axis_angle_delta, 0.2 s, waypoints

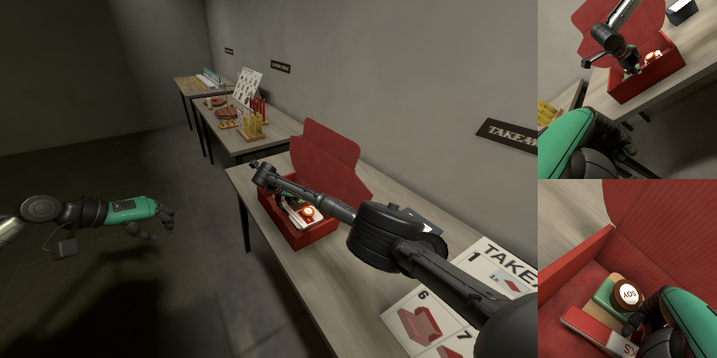R 619 -119 827, 0 0 -100, 46 -89 0, 13, tips 15 27 124, 15 65 125, 7 45 63, -10 42 56, -22 42 51. L 438 245 943, 10 -14 -99, -56 81 -17, 21, tips 15 -29 124, 21 -65 125, 4 -65 125, -13 -65 121, -27 -67 109. Base. Head -5 35. Camera 119 -7 1365, 77 -7 -63, -9 -100 1

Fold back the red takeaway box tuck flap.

right position: 0.0 0.0 0.2; gripper: 1.4; thumb: 0.0 0.0 0.0; index: 0.0 0.0 0.0; middle: 0.0 0.0 0.0; ring: 0.0 0.0 0.0; little: 0.0 0.0 0.0
left position: 0.0 0.0 0.0; thumb: 0.0 0.0 0.0; index: 0.0 0.0 0.0; middle: 0.0 0.0 0.0; ring: 0.0 0.0 0.0; little: 0.0 0.0 0.0
base: 0.0 0.0 0.0
